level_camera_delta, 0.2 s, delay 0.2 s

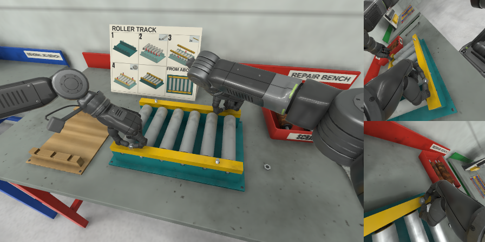R 137 401 454, 0 100 0, 88 0 47, 4, tips 16 33 106, 18 59 107, 7 45 63, -10 43 55, -22 42 51. L -157 400 306, 1 100 0, -99 1 15, 5, tips 17 -32 106, 19 -60 108, 6 -45 63, -10 -43 56, -22 -41 51. Base. Camera 469, -2 70 72, 100 3 0

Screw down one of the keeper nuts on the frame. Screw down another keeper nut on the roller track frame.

R500500501500500500501t501499500i500501500m500500501r500500500l500500500 L500500501500500500501t500501500i500499500m500500500r500500500l500500500 B500500500
